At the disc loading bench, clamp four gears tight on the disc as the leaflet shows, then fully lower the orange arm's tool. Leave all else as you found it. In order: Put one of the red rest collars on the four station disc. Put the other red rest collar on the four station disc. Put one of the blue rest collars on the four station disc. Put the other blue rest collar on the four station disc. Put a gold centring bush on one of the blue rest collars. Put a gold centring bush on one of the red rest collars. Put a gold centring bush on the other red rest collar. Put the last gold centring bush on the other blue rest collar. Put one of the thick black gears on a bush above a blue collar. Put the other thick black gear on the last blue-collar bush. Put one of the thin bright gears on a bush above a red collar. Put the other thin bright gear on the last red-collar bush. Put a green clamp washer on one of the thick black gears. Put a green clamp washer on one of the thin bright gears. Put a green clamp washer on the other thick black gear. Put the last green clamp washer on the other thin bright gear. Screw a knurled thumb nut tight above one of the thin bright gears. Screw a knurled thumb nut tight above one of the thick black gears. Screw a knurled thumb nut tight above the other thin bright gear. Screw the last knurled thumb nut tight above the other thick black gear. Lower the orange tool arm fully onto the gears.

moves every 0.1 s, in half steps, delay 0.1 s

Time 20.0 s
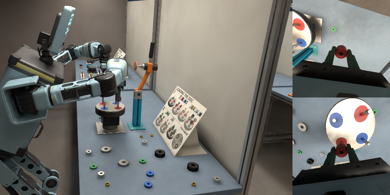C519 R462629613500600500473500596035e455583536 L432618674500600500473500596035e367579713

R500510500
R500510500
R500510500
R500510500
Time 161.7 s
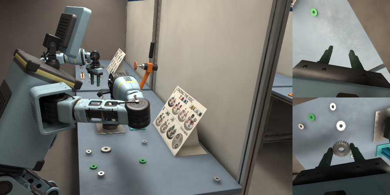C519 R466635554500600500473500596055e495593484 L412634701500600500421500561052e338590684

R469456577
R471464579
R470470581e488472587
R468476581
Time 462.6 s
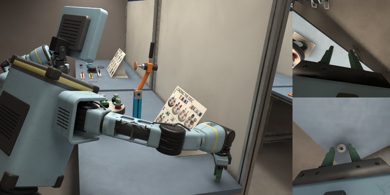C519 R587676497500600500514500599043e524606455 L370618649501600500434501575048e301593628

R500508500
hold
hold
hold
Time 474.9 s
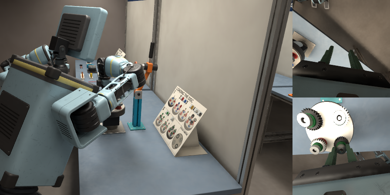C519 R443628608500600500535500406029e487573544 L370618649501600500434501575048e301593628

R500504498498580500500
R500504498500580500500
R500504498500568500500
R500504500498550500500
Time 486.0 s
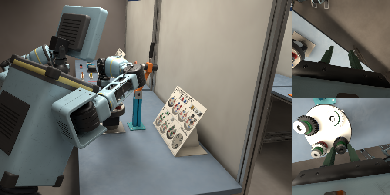C519 R443629608500600500535500406038e487573545 L370618649501600500434501575048e301593628

R500500500500392500500
R500500500500390500500
R500502500500390500500
R500500500500392500500
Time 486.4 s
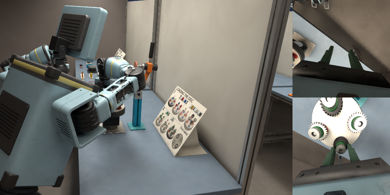C519 R443629607500600499592500461038e488577545 L370618649501600500434501575048e301593628

R500500500500390500500
R500500500500390502500
R500500500500390500500
R500500500500392500500
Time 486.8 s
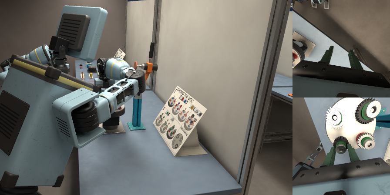C519 R443629607500600499591500541038e489581546 L370618649501600500434501575048e301593628

R498500500500390500500
R500500500500390500500
R500500500500392502500
R500502500500392502500
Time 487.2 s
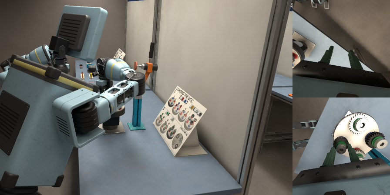C519 R443629608500600500533500594038e489583547 L370618649501600500434501575048e301593628

R502500500500390500500e502504500
R500500500500390500500
R500500500500390500500
R500498500500390500500
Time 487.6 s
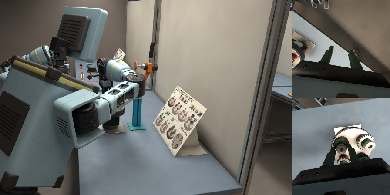C519 R443629608500600500454500589038e489585547 L370618649501600500434501575048e301593628

R500500500500390500500
R498500500500390500500
R500500500500394500500
R500500500500400500500
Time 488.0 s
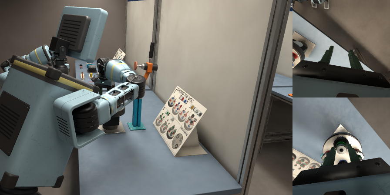C519 R443629608500600500404500527038e489587547 L370618649501600500434501575048e301593628

R500500500500410500500
R500500500500430500500
R500502500500452500500
R500502500500476500500
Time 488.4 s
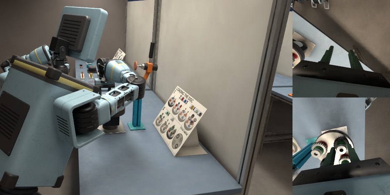C519 R443629608500600500405500468038e489588547 L370618649501600500434501575048e301593628

R500500500
hold
R500500500500502500462
hold
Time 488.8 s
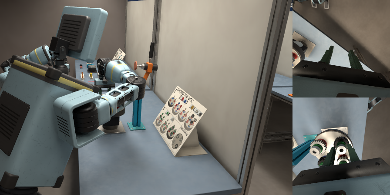C519 R443629608500600500408500462038e489588547 L370618649501600500434501575048e301593628

R500500500500500500500
hold
R500500500500506500500
R500500500500522500500
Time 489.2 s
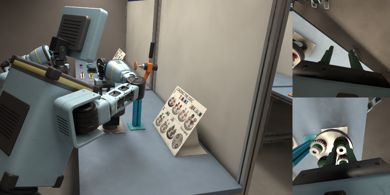C519 R443629608500600500407500462029e489588547 L370618649501600500434501575048e301593628

R500500500500542500500e500490498
R500500502500564500500
R500500502500582500500
R502500501500596500500
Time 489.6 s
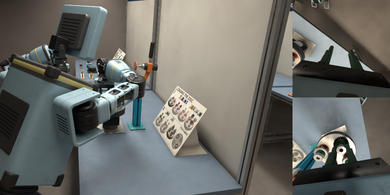C519 R443629608500600500400500499029e489587547 L370618649501600500434501575048e301592628

R502498501500602500500
R502500501500604500500
R502500501500604500500
R502498501500604500500
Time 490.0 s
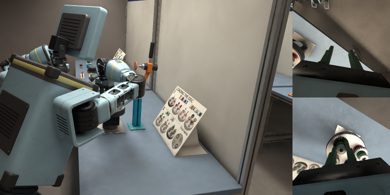C519 R443629608500600500426500568029e489586547 L369618649501600500434501575048e301592628

R502498500500604500500
R502498500500606500500
R502498500500606498500e500482498
R502498500500604500500
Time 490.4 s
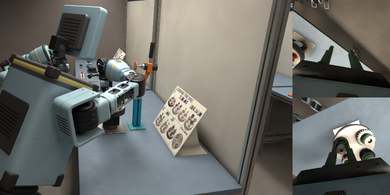C519 R443629608500600500495500600029e489585547 L370618649501600500434501575048e301592628

R502498500500604500500
R504498499498602499500
R502498500498604500500
R502498500500606500500
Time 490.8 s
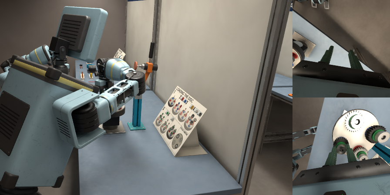C519 R443629608500600500566500575029e489582546 L369618649501600500434501575048e301593628

R502498500500604500500
R502498500498604500500
R502498500500604500500
R502498500500604500500
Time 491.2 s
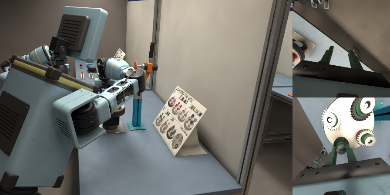C519 R443629608500600500600500507029e489580546 L370618649501600500434501575048e301593628

R501498498500604500500
R501498498500604500500
R501498498498604500500
R500498498498606500500
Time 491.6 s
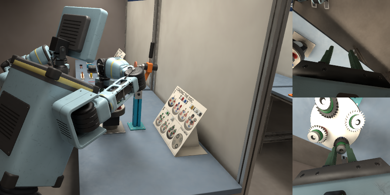C519 R443629608500600500576500435029e488577545 L370619649501600500434501575048e301593628

R500498498500606500500e493476497
R500498498500604500500
R500498498500602500500
R500498498498596500500
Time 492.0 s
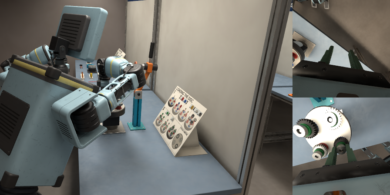C519 R443629608500600500508500400029e488573544 L370619649501600500434501575048e301593628

R500498498498584500500
R500498498498566500500
R500498498498546500500
R500498498498524500500
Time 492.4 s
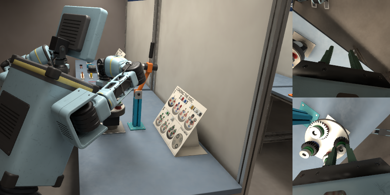C519 R443629608500600500454500411029e487571544 L370619649501600500434501575048e301593628

hold
hold
R500498498500500500514
R500498498500500500509
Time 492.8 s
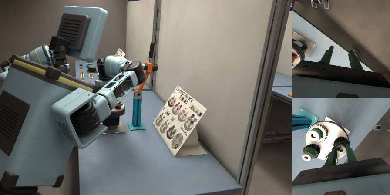C519 R443629608500600500448500415029e486570544 L370619649501600500434501575048e301593628

hold
hold
R500500502498498500500
R500502502498490500500
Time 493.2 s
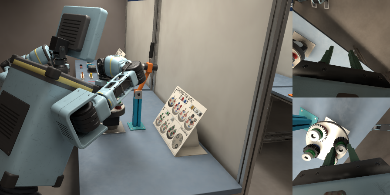C519 R443629607500600500448500415038e487570544 L370618649501600500434501575048e301593628

R500502500500476500500
R500502498500464500500
R500500500500458500500
R500500500500442500500
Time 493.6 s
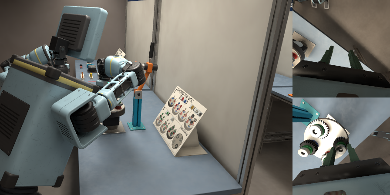C519 R443629607500600499466499406038e487571544 L370618649501600500434501575048e301593628

R500500500500422500500
R500500500500406500500
R502500500500396500500
R502500500502392500500
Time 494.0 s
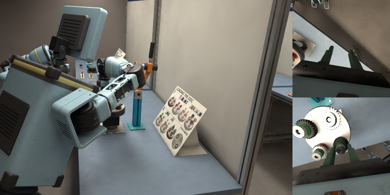C519 R443629607500600499526499403038e487574545 L370618649501600500434501575048e301593628

R500500500500390500500
R500498500500390500500
R498500500500390500500
R500500500500392500500
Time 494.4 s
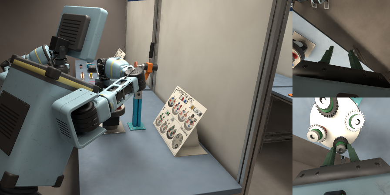C519 R443629607500600500588500453038e488578545 L370618649501600500434501575048e301593628

R500500500500392502500
R500500502500390502500
R500500500500390500500e500506502
R500500500500390500500
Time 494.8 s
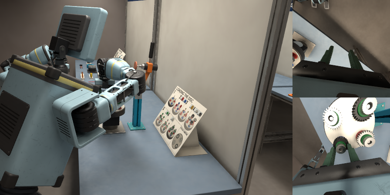C519 R443629607500600500595500532038e489581546 L370618649501600500434501575048e301593628

R500502500500390500500
R500504500500390500500
R500500500500392500500
R500498500500392500500
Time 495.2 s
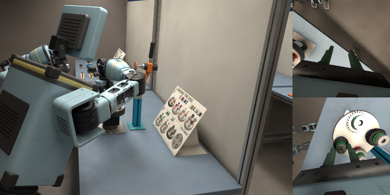C519 R443629607500600500541500591038e489583546 L370619649501600500434501575048e301592628

R500500500500390500500
R500500500500390500500
R500500500500390500500
R500500500500390502500
